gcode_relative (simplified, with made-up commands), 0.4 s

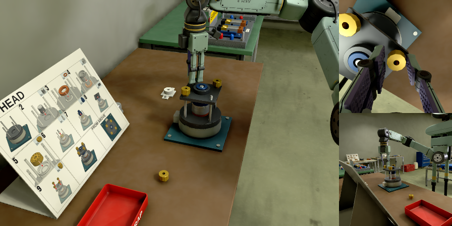R 683 -186 183, 0 0 -100, 63 -78 0, 31. Base. Camera 451 713 643, 28 -79 -55, -95 -32 -1

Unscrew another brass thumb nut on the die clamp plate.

G91 G1 X0.1 Y0.5 Z-0.6 A-0.1 B0.5 C40.5 S18.2
